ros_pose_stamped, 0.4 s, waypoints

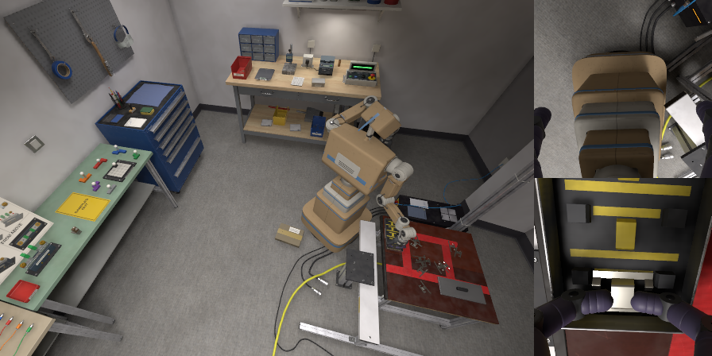R -85 -530 9, 0 0 -100, 62 -78 0, 13, tips 0 -16 130, 0 14 130. L 283 -26 337, 0 0 -100, 0 -100 0, 126, tips 0 75 146, 0 -74 147. Base. Camera -1148 -536 1673, 36 51 -78, 79 -61 -4
right_pose: {position: {x: -0.0846, y: -0.5298, z: 0.0092}, orientation: {x: -0.944, y: -0.331, z: 0.002, w: 0.002}}
right_gripper: {position: 0.0132}
right_thumb: {thumb_x: 0.0000, thumb_y: -0.0160, thumb_z: 0.1297}
right_index: {index_x: 0.0000, index_y: 0.0139, index_z: 0.1302}
left_pose: {position: {x: 0.2827, y: -0.0265, z: 0.3374}, orientation: {x: -1.000, y: 0.000, z: 0.001, w: 0.001}}
left_gripper: {position: 0.1261}
left_thumb: {thumb_x: 0.0000, thumb_y: 0.0746, thumb_z: 0.1460}
left_index: {index_x: 0.0000, index_y: -0.0740, index_z: 0.1466}
base: {forward: 0.0000, left: 0.0000, turn_left: 0.000}

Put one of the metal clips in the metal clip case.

right_pose: {position: {x: -0.0847, y: -0.5293, z: 0.0055}, orientation: {x: -0.944, y: -0.331, z: 0.003, w: 0.001}}
right_gripper: {position: 0.0191}
right_thumb: {thumb_x: 0.0000, thumb_y: -0.0192, thumb_z: 0.1298}
right_index: {index_x: 0.0000, index_y: 0.0171, index_z: 0.1302}
left_pose: {position: {x: 0.2826, y: -0.0264, z: 0.3374}, orientation: {x: -1.000, y: 0.000, z: 0.001, w: 0.001}}
base: {forward: 0.0000, left: -0.0001, turn_left: 0.000}
